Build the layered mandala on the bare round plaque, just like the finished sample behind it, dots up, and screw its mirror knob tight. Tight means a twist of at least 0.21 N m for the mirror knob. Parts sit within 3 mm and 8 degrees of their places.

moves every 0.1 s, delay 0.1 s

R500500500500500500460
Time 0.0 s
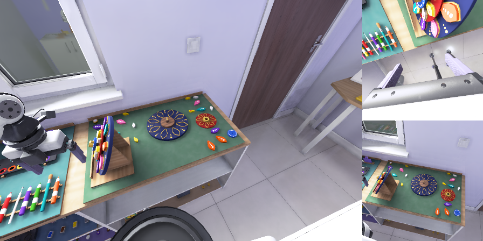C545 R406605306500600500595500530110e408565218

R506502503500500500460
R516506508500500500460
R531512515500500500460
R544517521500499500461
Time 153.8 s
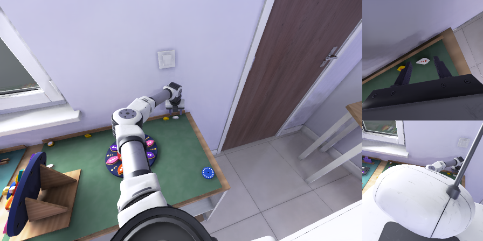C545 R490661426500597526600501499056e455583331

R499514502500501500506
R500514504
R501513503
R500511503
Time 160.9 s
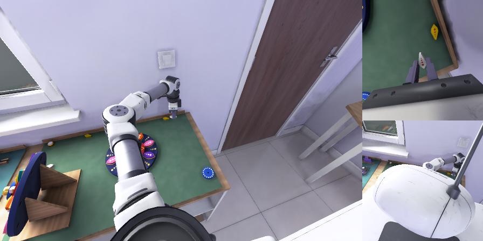C545 R485651408500600501497499600019e451578329

R456500445499497500500
R456501445499496500500
R456500445499496500500
R455501445499496500500
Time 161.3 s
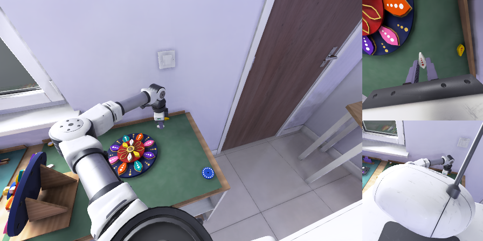C545 R468651387499600501493499600019e427575312

R456502445499497500500
R457502447499497500500
R461503452
R471507465
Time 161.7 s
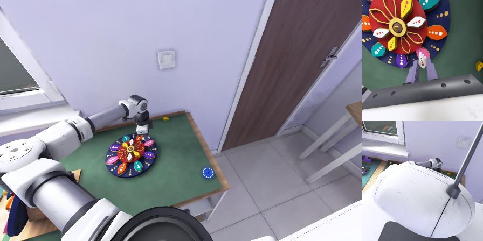C545 R451651366499600501488499599019e412571290

R483511478499499500500
R492511490
R497507497
R499503500
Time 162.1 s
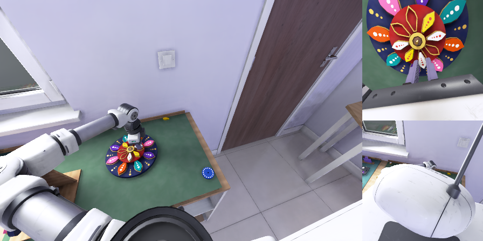C545 R445655358500600500487500599019e407572279

hold
hold
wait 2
R500503500500500499500
R500506500
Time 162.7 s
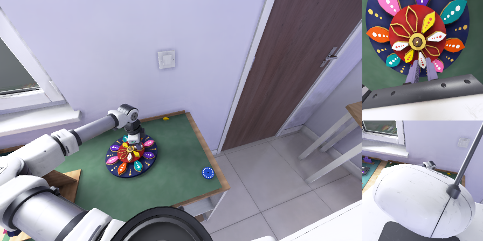C545 R445655358500600500487500599019e407572280

R500508499
R500507500
R500506500
R500504500
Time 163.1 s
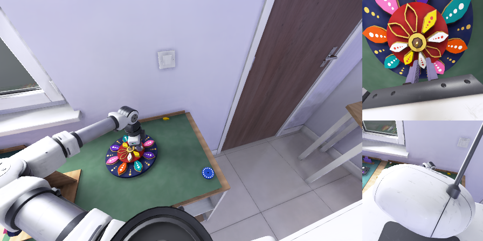C545 R445658358500600500487500599019e407574280

R500504500
R500503500
hold
hold
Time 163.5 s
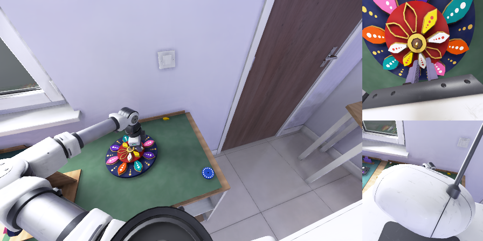C545 R445660358500600500487500599019e407575280

R500501500500500500514
R500501500500500500505
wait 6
R501489501500501500500
R504479506501503500532
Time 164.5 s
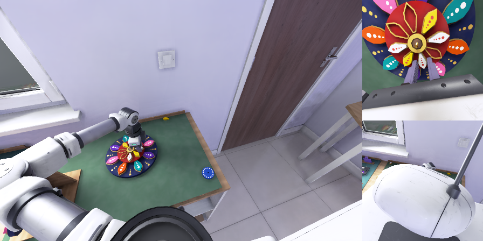C545 R445660358500600500487500599024e407575280

R511476523503513500500
R519482541504525501500
R525490552505535502500
R525496553506540503500
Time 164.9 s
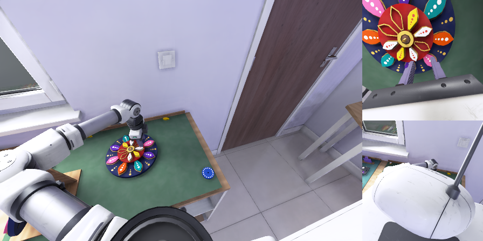C545 R449652366500600503504497600047e410572286

R524499550507543503500
R522499548507543504500
R521500546507543506500
R522500547507542507500
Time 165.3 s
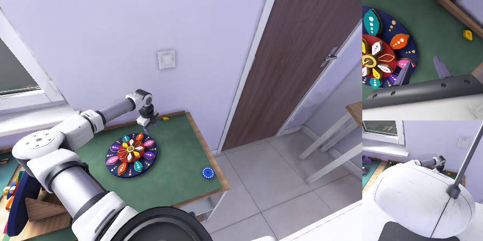C545 R458651386500599511558491581056e418574301

R523500548507542508500
R523500550507541508500
R522506551507538508500
R521513549506533508500
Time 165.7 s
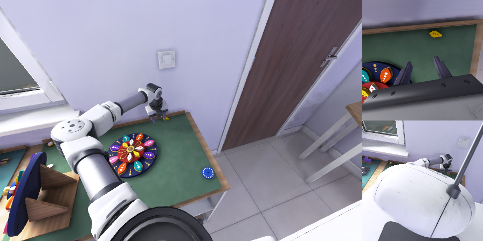C545 R467651405500598520593493535056e429576313

R514520536504522506500
R506521521503510503500
R500516508
R500509504
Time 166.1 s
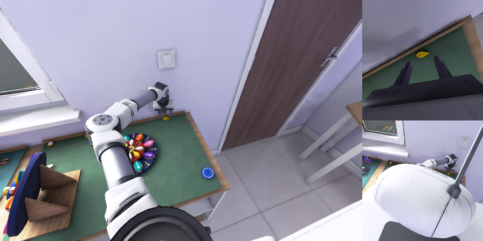C545 R473657419500597525600499503056e441582323

hold
R500501500500500500500
hold
R499500500
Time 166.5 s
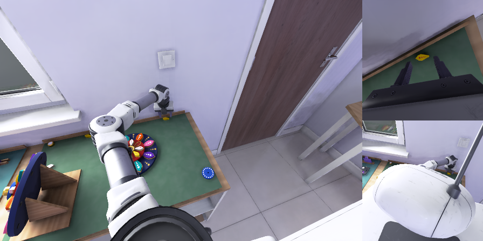C545 R474660421500597526600499503056e442583323

hold
hold
hold
R500505501500501501495
